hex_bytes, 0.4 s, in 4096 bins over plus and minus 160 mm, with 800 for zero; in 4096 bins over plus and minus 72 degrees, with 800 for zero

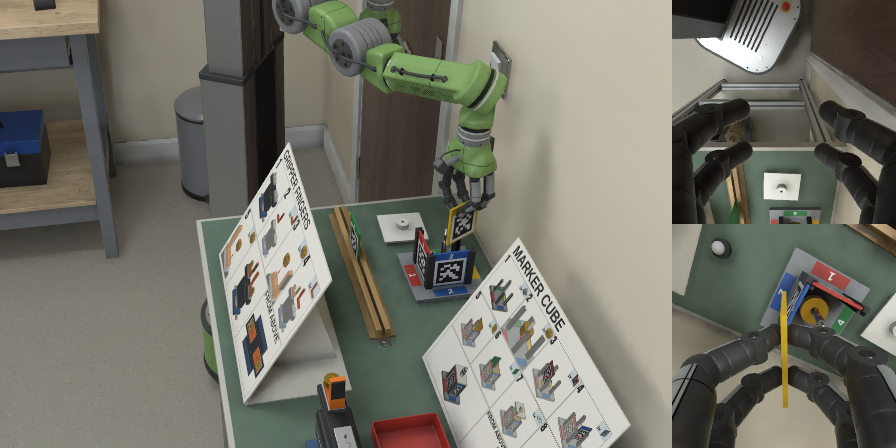R 262 1012 1399, 0 100 0, -64 0 77, 0, tips 19 -6 146, 18 8 145, -18 7 146, -18 -6 146. L 114 984 1900, 0 100 0, 98 0 18, 49, tips 18 33 146, 18 -33 146, -18 -33 146, -18 33 146. Base. Camera 2025, 1 60 80, 100 -2 0

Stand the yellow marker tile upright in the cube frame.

68086E8747FB803624FFF8008008008008008008008008008008008008008008008008008009BD800800800800800800800800800800800800800800800
